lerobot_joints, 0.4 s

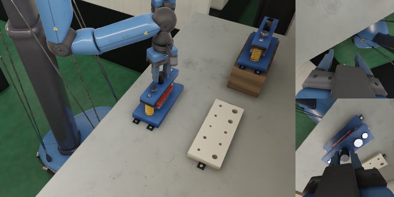R joints 2 -10 118 0 -109 -117, 366 -227 144, -1 0 -100, 91 41 -1, 35. L joints -15 0 109 0 -109 -60, 418 126 147, 0 0 -100, -97 -25 0, 68. Torso joints 823. Base. Camera 249 -937 789, 7 68 -73, 100 -9 0
{"right_j1.pos": 2.3, "right_j2.pos": -9.9, "right_j3.pos": 118.2, "right_j4.pos": -0.1, "right_j5.pos": -108.6, "right_j6.pos": -116.8, "right_grip.pos": 37, "left_j1.pos": -14.9, "left_j2.pos": 0.1, "left_j3.pos": 108.6, "left_j4.pos": -0.2, "left_j5.pos": -108.9, "left_j6.pos": -60.4, "left_grip.pos": 72, "t1.pos": 822.6, "forward.pos": 0.0, "left.pos": 0.0, "turn_left.pos": 0.0}

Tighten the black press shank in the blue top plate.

{"right_j1.pos": 2.2, "right_j2.pos": -9.8, "right_j3.pos": 118.0, "right_j4.pos": -0.2, "right_j5.pos": -108.5, "right_j6.pos": -131.2, "right_grip.pos": 16, "left_j1.pos": -14.9, "left_j2.pos": 0.2, "left_j3.pos": 108.5, "left_j4.pos": -0.1, "left_j5.pos": -108.9, "left_j6.pos": -60.5, "left_grip.pos": 72, "t1.pos": 822.6, "forward.pos": 0.0, "left.pos": 0.0, "turn_left.pos": 0.0}
